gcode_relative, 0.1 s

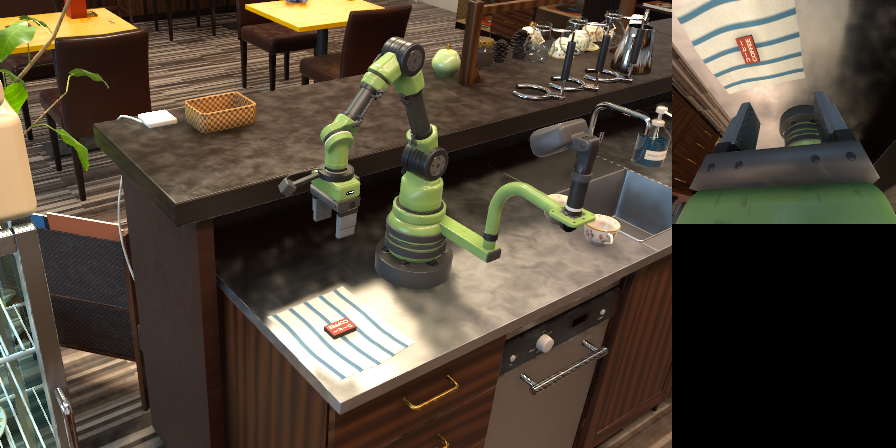R 253 25 1010, 0 0 -100, 0 -100 0, 68. Camera 971 1003 1695, -52 -70 -49, -82 58 4

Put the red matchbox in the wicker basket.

G91 G1 X5.3 Y12.4 Z-24.0
